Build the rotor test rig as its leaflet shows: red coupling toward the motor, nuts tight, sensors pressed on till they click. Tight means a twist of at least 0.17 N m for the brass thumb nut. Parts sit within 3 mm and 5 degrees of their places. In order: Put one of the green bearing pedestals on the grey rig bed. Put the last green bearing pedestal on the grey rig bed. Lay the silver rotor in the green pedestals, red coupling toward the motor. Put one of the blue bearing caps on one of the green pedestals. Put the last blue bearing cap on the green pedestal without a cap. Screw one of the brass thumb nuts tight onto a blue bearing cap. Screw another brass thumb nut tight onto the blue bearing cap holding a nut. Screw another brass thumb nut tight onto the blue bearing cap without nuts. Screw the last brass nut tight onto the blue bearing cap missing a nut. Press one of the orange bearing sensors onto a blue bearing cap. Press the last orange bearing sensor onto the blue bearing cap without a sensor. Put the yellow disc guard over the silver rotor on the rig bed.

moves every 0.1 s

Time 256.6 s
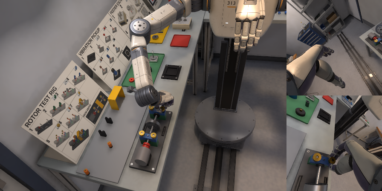C547 R484716425500600500560500580018t515529625i524563626m506561625r490541566l478539559e468645478 L554619410500600500530500595096t515512623i521394624m504394625r487393622l472396602e631613416

R500501500500529500500m500495500e489499515
R499501500500543500500t501503500i500498500m500500499
R499500500500555500500t501512497i499494499m500497498r500500499
R499500501500563500500t502521494i499490498m500492496r500500497l501500498e472499550
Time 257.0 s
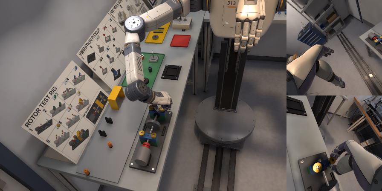C547 R484716424499600501595501530017t513529624i524562625m506560625r490541565l478539559e462646488 L554619409500600500530500595096t515512623i521394624m504394625r487393622l472396602e631613416

R499499502499565500500t504525491i498488496m499489495
R500499502499565499500r500500497l501500497e477491557
R500499502499563499500t506523492m499489495r500500497
R501499502499553499500i498488496l500500498
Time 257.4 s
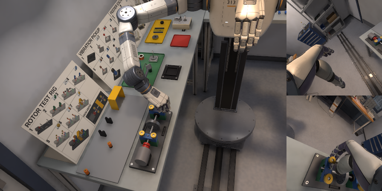C547 R483717424499600501585501447014t512531624i524561625m505559625r490540561l479539556e453643508 L554618409500600500530500595096t515512623i521394624m504394625r487393622l472396602e631613416

R502499502499545500500r500500497l500500498e493487531 Le500501501
R502499502499539500500
R502499502500535500500t507522493r500501497l500501498e498484514
R503499502500532500500
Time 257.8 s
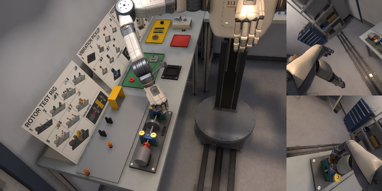C547 R483717425500600501546501411014t512531624i525561626m505559625r490541558l479540553e451638518 L554618409500600500531500595096t515512623i521394624m504394625r487393622l472396602e631613416

R503499502500530500500e499495507
R503499502500530500500t508522492i497487495r500501498l500501498
R503499501500530500500
R504499501500534500500
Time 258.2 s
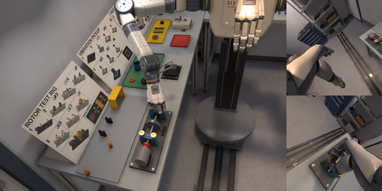C547 R482717425500600501505501400014t513531624i524562625m505558624r490542556l478541551e451637520 L554619409500600500530500595096t515512623i521394624m504394625r487393622l472396602e631613416

R504499501499537500500
R504499500499539501500i497485495m501491496r499501499
R504499499500547501500e506504469
R504500499501557500500e511502453
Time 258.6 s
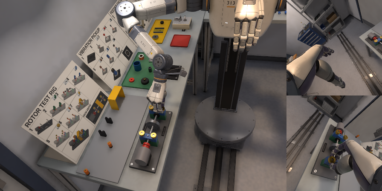C547 R482717425501600500447501415014t514531624i524562626m506558624r490543556l478541551e452640514 L554618410500600500530500595096t515512623i521394624m504394625r487393622l472396602e631613416

R504499498500563500500e516504444
R504499498500564501500e520506442
R504500497500564501500e524510444
R503500497501564501500e525511450
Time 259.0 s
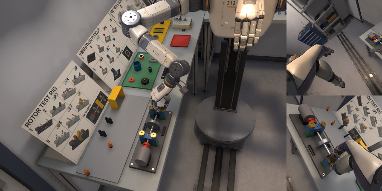C547 R483717426501600499401501487014t514531624i524562626m506558624r490543556l478541551e459642494 L554618410500600500530500595096t515512623i521394624m504394625r487393622l472396602e631613417

R502499497501556501500
R502499496501545501500
R501499497500528500500
hold
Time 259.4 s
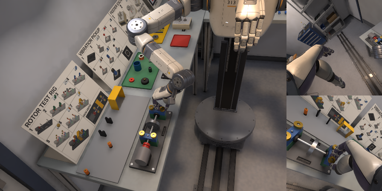C547 R483717426500600500408500539014t514531624i524562626m506558624r490543556l478541551e465646483 L554618410500600500530500595096t515512623i521394624m504394625r487393622l472396602e631613416

R500499497500502500500
Rt507522492m499493497
hold
Rt503512496i498491497m500496498
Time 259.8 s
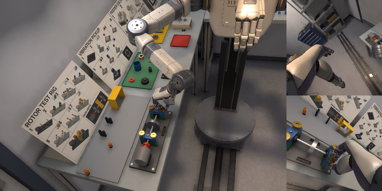C547 R484717426500600500408500540014t515531624i524563626m505557624r490543556l478541551e466647482 L554618410500600500530500595096t515512623i521394624m504394625r487393622l472396602e631613416

R500497497500498500500t500501500i500499500m501500500
R500495497500492500500t499498500i500502500m501502500e498493502
R500492497499483500500t500496500i500503500m501504500e495489506
R500492497499470500500t500492500i500508500m501510500r500499502l500499501e489488516
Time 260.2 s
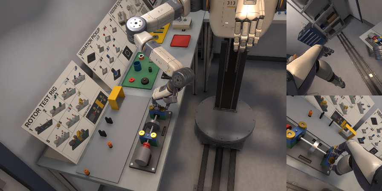C547 R483715425500600500403500526022t514528624i524566626m506563625r490543556l478541551e465645483 L554619409500600500530500595096t515512623i521394624m504394625r487393622l472396602e631613416

R500494499500455500500t501492500i500507499m500510499r500499504l500499503e483486526
R500497500500445500500t501496500i500504499m500509499r500498507
R500499501500441500500m500503500l501499505
R500499501500441500500t500501500i500499500m500499501r500500503e480494549
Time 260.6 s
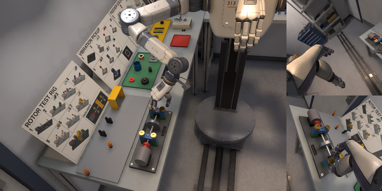C547 R484714425500600501411501454034t515522624i524571625m507572625r490540562l478540556e457640496 L554618410500600500530500595096t515512623i521394624m504394625r487393622l472396602e631613417

R499500501499440500500r500500502l500500503
R500499500499442500500r500500502l500500502
R500499501499447500500r500500502e491496542
R500500501499451500500r500500502l501500501e495490530
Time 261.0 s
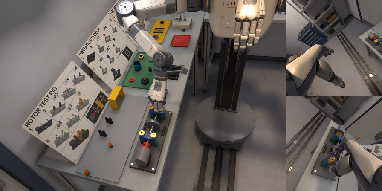C547 R484714425500600501469501405032t515523624i524570625m506570625r490541565l478540558e452639515 L554618410500600500530500595096t515512623i521394624m504394625r487393622l472396602e631613417

R499500500499457499500l501500501
R499500499500464499500
R499500499500468500500l500499501
R499500500500469500500
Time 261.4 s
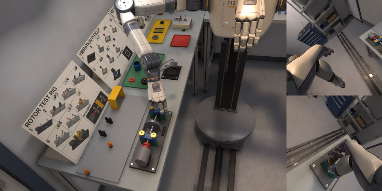C547 R484714425499600501518501402032t515523624i524570625m506570625r490540566l479539559e451636520 L554619409500600500530500595096t515512623i521394624m504394625r487393622l472396602e631613416

R499499500499469500500
R499500500499468500500e500509497
R500500499500469500500
R500501500500467500500
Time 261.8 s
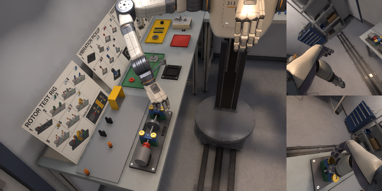C547 R483714425499600500558501418032t515523624i524570625m506570625r490540566l478539560e451638519 L554618410500600500530500595096t515512623i521394624m504394625r487393622l472396602e631613417

R500500500500460499500
R500500500500454499500
R501499499500449500500e509507462
R501500499500444500500
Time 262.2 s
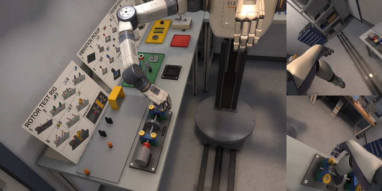C547 R483714425500600500595500469032t515523624i524570625m506570625r490540566l478539560e453643509 L554618410500600500530500595096t515512623i521394624m504394625r487393622l472396602e631613417

R501501499500441500500
R501501500501440500500e523503448
R500502500501440501500
R500502500500441501500
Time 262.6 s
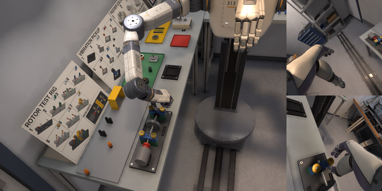C547 R484714425501600499587499549032t515523624i524570625m506570625r490540566l478539560e461644489 L554618409500600500530500595096t515512623i521394624m504394625r487393622l472396602e631613417

R500505501501447501500e524500464
R499505500501454502500e521497471
R498504500500471502500
R499502500500487501500
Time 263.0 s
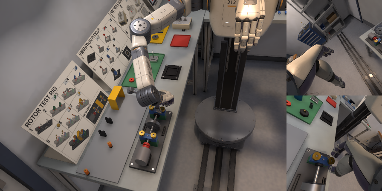C547 R484716425501600500550500587032t515523624i524570625m506570625r490540566l478539560e469644478 L554618409500600500530500595096t515512623i521394624m504394625r487393622l472396602e631613416

R499501500500497501500
R499500500
hold
hold
R500501500t500503500i500497500m500496500
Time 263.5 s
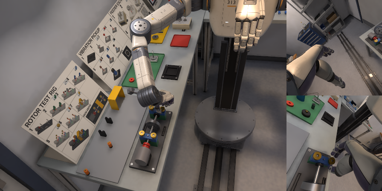C547 R484716425500600500549500587032t515523624i524570625m506570625r490540566l478539560e469645477 L554618409500600500530500595096t515512623i521394624m504394625r487393622l472396602e631613416

R500502500500501501500t500504500i500495500m500495500
R500502500500502500500t500504500m500495500
R500501500500504500500t500504500i500495500m500495500
R500501500500507500500t500501500i500495500m500495500
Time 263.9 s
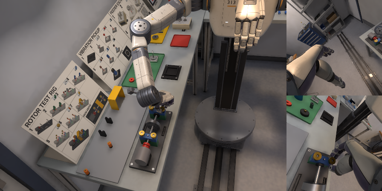C547 R484716425500600500553500585022t515527624i524564625m506563626r490540566l478539560e469645477 L554618409500600500530500595096t515512623i521394624m504394625r487393622l472396602e631613416

R500501500500511500500t500499500i500495500m500495500
R500500500500519500500i500495500m500494500
R499500500500528500500t500501500i500499500m500499500e489500515
R499500500500540500500t501515497i498494498m499494497r500500499l501501499
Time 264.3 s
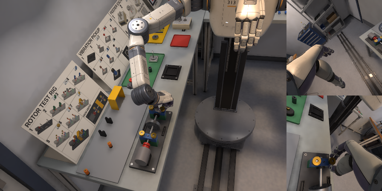C547 R484716425500600500576500565019t515526624i524561626m506560626r490540566l478539560e466646481 L554619410500600500530500595096t515512623i521394624m504394625r487393622l472396602e631613416

R499500500500549500500t503528491i497488495m499488493r500500497l501500497
R500500500499553499500t505535485i497483493m499483491l501500497e476497541
R500500500499555499500r500500497l501500497
R500499501499555500500t506534485i497481492m499483491r500500497l501500497
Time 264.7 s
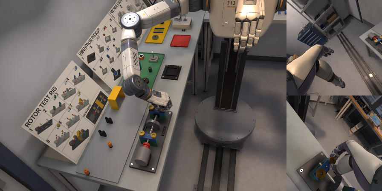C547 R483717425500600500600500498014t513530624i525560625m507559625r490540562l479539556e458645496 L554618409500600500530500595096t515512623i521394624m504394625r487393622l472396602e631613416

R500499501500554500500
R500499501500551500500r500500497l500500498e486491544
R500499501499546499500
R501499502499538499500t508534485r500501497l500501498
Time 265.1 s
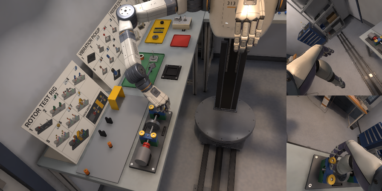C547 R483717425500600501577500436014t512530624i525560625m507559625r490540559l479539554e452642512 L554619409500600500530500595096t515512623i521394624m504394625r487393622l472396602e631613417

R501499502499531500500
R501499502500527500500e498489514
R501499502500527500500t509534485m498482491r500501498l500501499
R501500502500527500500
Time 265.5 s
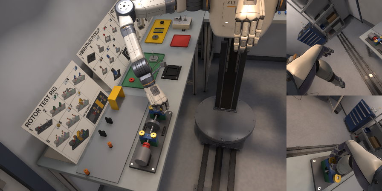C547 R483717425500600501547500412013t514531624i525559625m503558625r490541557l479541552e451639518 L554619409500600500530500595096t515512623i521394624m504394625r487393622l472396602e631613416

R501499502500527501500
R501499500500527501500t504529487i495484493m503486493r499501499l500501499
R501499500500527500500t503532485i495481492m504485492
R501499500500526500500r500501499
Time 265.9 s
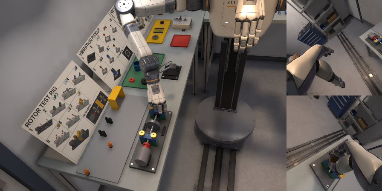C547 R483717425501600501511501401012t517532624i524560625m502558625r490542556l478542551e451637520 L554619409500600500530500595096t515512623i521394624m504394625r487393622l472396602e631613416

R501499500500526500500e501501495
R502499500500527501500t502531486r500501500
R501499500500527501500
R501499500500527501500
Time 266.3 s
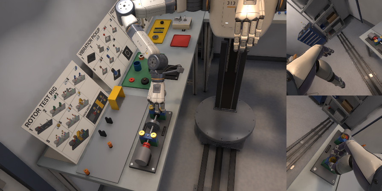C547 R483717425501600500475500403012t517532624i525560625m502558625r490543556l478542551e451638518 L554618409500600500530500595096t515512623i521394624m504394625r487393622l472396602e631613417

R501499500500527501500
R501499500500527501500t501532486
R501499500500527500500e504500480
R501499500500527500500
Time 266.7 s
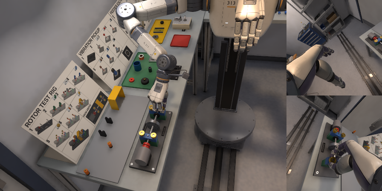C547 R483717425500600500441500419012t516532624i525560625m502558625r490543556l478542551e452640511 L554618409500600500530500595096t515512623i521394624m504394625r487393622l472396602e631613416

R501499500500527500500
R501499500501526500500
R501499500501527500500t501531486i495480491m503483491e508501474
R500499500501527500500
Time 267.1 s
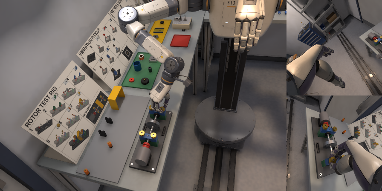C547 R483716425500600500416500446013t514532624i525560625m507560626r490543556l478542551e455641502 L554618409500600500530500595096t515512623i521394624m504394625r487393622l472396602e631613416

R501500500500527501500
R502500500500527500500m497484492e510502476
R502500501501527500500
R502499501501526500500t508533486m497482492
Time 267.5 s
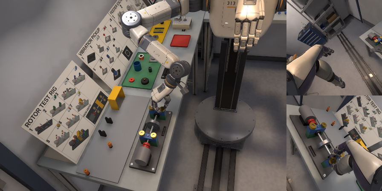C547 R483716424500600500402500481013t508532623i524559625m506561626r490543556l478542551e459642493 L554619409500600500530500595096t515512623i521394624m504394625r487393622l472396602e631613416

R502500502501527500500m499480491
R502500502500527499500
R502500501500525499500t513532486i496482492m495481491
R503500501501516499500e506501490
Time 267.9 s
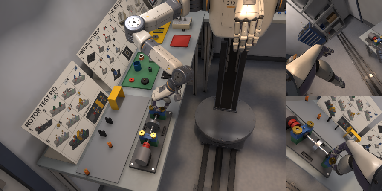C547 R483717425499600499401500516013t508532623i524559625m509561626r490543556l478542551e463645486 L554618410500600500530500595096t515512623i521394624m504394625r487393622l472396602e631613417

Rt515533485m494480490
hold
R502499501
Rt514532486i495478491m502485492
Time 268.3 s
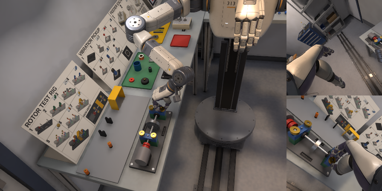C547 R483717425500600500402500518011t510532623i524561625m503555624r490543556l478542551e464644485 L554618410500600500530500595096t515512623i521394624m504394625r487393622l472396602e631613417

Rt507517495i497488496m502493496
R501497499500498500500t499500500i502498500m500501501
R501494499500492500500t497499499i504499499m499504500
R501492498500482500500t497497499i502502499m499505500
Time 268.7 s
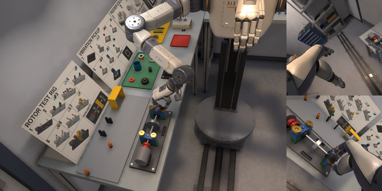C547 R483715425500600500401500511016t510531623i524564626m503559625r490543556l478542551e463644486 L554618410500600500530500595096t515512623i521394624m504394625r487393622l472396602e631613417

R500493498500470500500t500491500i501507499m499512500r500499502l500499501
R500496499500456499500t503492501i500508499m500513500r500497503l501498505e483489532
R499498501500447499500t504495501i500505500m503510500r500499505l500499504e481490541
R499499502500445500500t504499501i499501500m503503500r500499503l501498504
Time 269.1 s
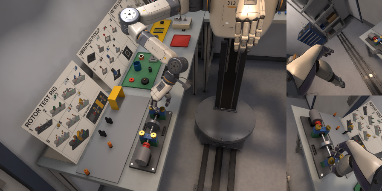C547 R483714425500600501412501452034t513523624i524571625m504572625r490541560l478540555e457640497 L554618409500600500530500595096t515512623i521394624m504394625r487393622l472396602e631613416

R500500502499444500500m503499500r500500502l501499504
R500500501499444500500r500501504l501499504e487497549
R500500500499447500500r500501504
R500500500500451499500r500500502e495493530
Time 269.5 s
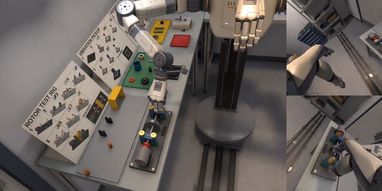C547 R484714425499600501468500405032t514523624i524571625m506570625r490542564l479539559e452639515 L554618410500600500530500595096t515512623i521394624m504394625r487393622l472396602e631613417

R499500501500456499500r500499501l500500501
R499499500499461499500r500499501
R499500500499466499500e500493505
R499500499500469499500r500499501
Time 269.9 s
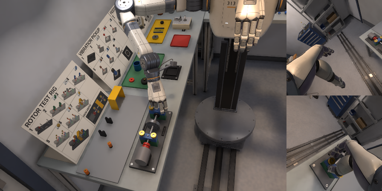C547 R484714425500600501520501402032t514523624i524571625m506570625r490541565l479539560e451636521 L554619410500600500530500595096t515512623i521394624m504394625r487393622l472396602e631613417

R499500499500469500500e500504497
R499501499500467500500r500500501e499516498
R499502500500466500500e499522495
R500503500499465500500e501524491 Le500501500
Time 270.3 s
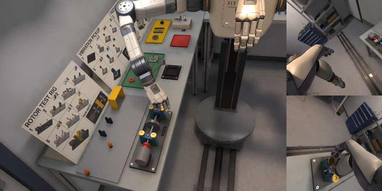C547 R483714425499600501561501420032t514523624i524571625m506570625r490540566l479539560e451640519 L554619410500600500530500595096t515512623i521394624m504394625r487393622l472396602e631613417

R500504500499463500500
R500505500500463499500
R501503499500474499500
R501502499500488500500
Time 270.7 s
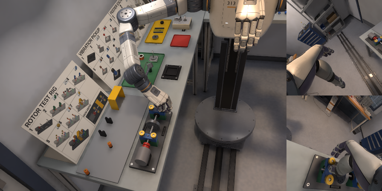C547 R484716425501600500588500452032t514523624i524571625m506570625r490540566l479539560e453646512 L554619409500600500530500595096t515512623i521394624m504394625r487393622l472396602e631613417

hold
hold
hold
hold
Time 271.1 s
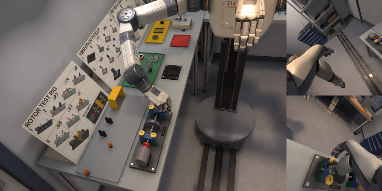C547 R484716425500600500588500453032t515523624i524571625m506570625r490540566l479539560e453646511 L554618410500600500530500595096t515512623i521394624m504394625r487393622l472396602e631613417

hold
R499501500
hold
Rt501500500
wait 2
Rt500504500i500496500m500496500
R500502500500501500500
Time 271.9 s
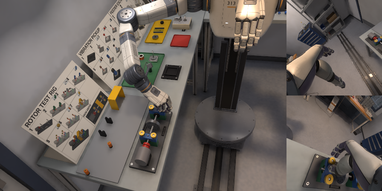C547 R483716425500600500588500452031t515524624i524570625m506569625r490540566l479539560e453646511 L554618410500600500530500595096t515512623i521394624m504394625r487393622l472396602e631613417

R500503500500502500500t500504500i500496500m500496500
R500502500500504500500t500504500i500496500m500496500
R500501500500507500500t500504500i500496500m500496500
R500500500500512500500t500504500i500496500m500496500
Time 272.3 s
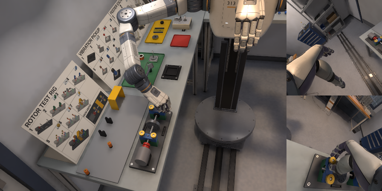C547 R483717425500600500585501448020t515529624i524564625m506564625r490540566l479539560e452646512 L554619409500600500530500595096t515512623i521394624m504394625r487393622l472396602e631613417

R501500500500518500500t500499500i500495500m500496500
R500499500499523499500t501506498i500498499m500498499
R500500500499526499500t503520493i499492497m500493496r500500497l500501498
R499500500500527500500t505533487i498487495m499487494l501500497
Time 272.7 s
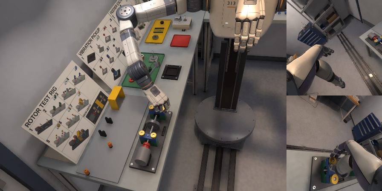C547 R483717425500600500566500425017t513530624i524562625m506562625r490540566l479539559e451645518 L554618409500600500530500595096t515512623i521394624m504394625r487393622l472396602e631613417

R501500500500527500500t506532487i497485495m499486494r500500497l501500497e498489509
R501499500500527500500t508532486i497485494m499486493r500500497l501501497
R501499499500528500500t510533485i497485494m500484492r500500497l501500497
R500500499500526500500t513533485r500500497l500500498
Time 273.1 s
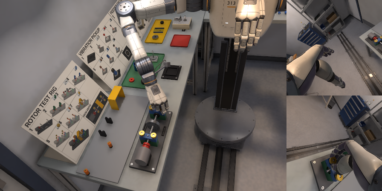C547 R483717425500600500535500406014t508532623i524560624m506563625r490540561l479540555e451642521 L554618410500600500530500595096t515512623i521394624m504394625r487393622l472396602e631613417

R500499499500521500500r500500497l500500498
R500499500500515500500
R500499500500511500500t517533485m498483492r500501497l500501498
R500499499500510500500
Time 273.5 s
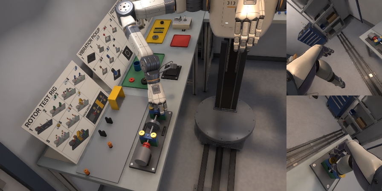C547 R483717425500600500513500401013t507533623i525559624m506563625r490540558l479540553e451642522 L554618410500600500530500595096t515512623i521394624m504394625r487393622l472396602e631613417

R500499499500509500500
R500499499500509500500r499501499l500501499
R499500499500509500500
R499499498500510500500
